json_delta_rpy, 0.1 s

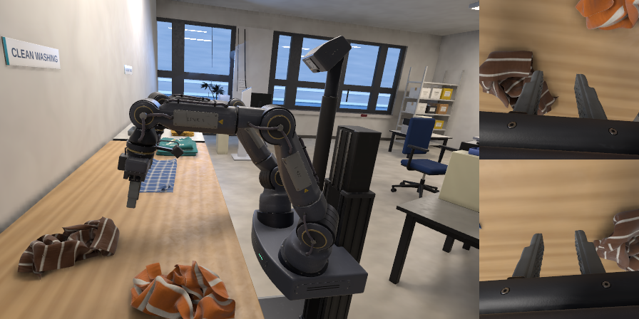R 579 -129 1012, 18 0 -98, 0 100 0, 36. L 580 182 1013, 18 0 -98, -1 100 0, 36. Base. Camera 456 848 1318, -21 -94 -28, -98 19 7

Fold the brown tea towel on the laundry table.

{"right": {"position": {"x": 0.1, "y": 0.5, "z": 0.0}}, "left": {"position": {"x": 0.1, "y": 0.5, "z": -0.2}}, "base": {"forward": 0.7, "left": 3.3, "turn_left": 0.0}}
